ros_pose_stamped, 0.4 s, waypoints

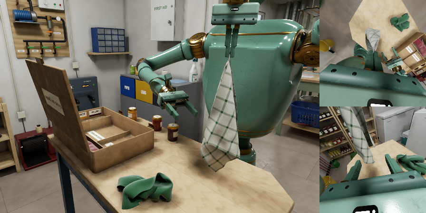R 392 -33 198, 26 91 -32, 96 -28 0, 69. L 390 110 415, 0 0 -100, 50 -87 0, 2. Base. Camera 928 405 438, -65 -70 -30, -73 68 1
right_pose: {position: {x: 0.3917, y: -0.0332, z: 0.1976}, orientation: {x: -0.649, y: -0.488, z: -0.467, w: 0.351}}
right_gripper: {position: 0.0694}
left_pose: {position: {x: 0.3899, y: 0.1102, z: 0.4146}, orientation: {x: -0.966, y: -0.258, z: 0.002, w: 0.000}}
left_gripper: {position: 0.0017}
base: {forward: 0.0000, left: 0.0000, turn_left: 0.000}

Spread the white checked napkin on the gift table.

left_pose: {position: {x: 0.3900, y: 0.1102, z: 0.4147}, orientation: {x: -0.966, y: -0.258, z: 0.002, w: 0.000}}
left_gripper: {position: 0.0000}
base: {forward: -0.0002, left: 0.0000, turn_left: 0.000}
